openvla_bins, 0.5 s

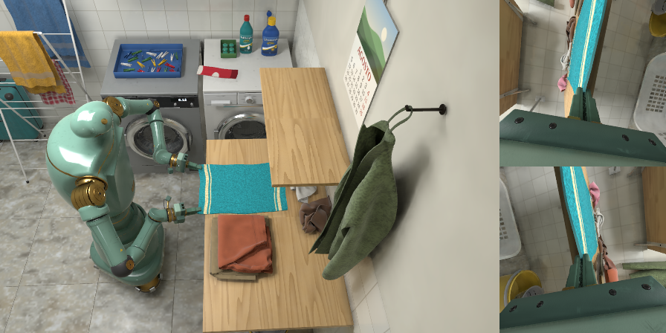R -249 213 1832, 93 -12 36, 20 -64 -74, 3. L -265 8 1986, 96 29 5, -21 56 80, 3. Base. Camera 2450, 3 -60 -80

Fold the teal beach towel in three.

80 127 121 128 128 128 0 78 127 122 128 128 128 1 128 128 128
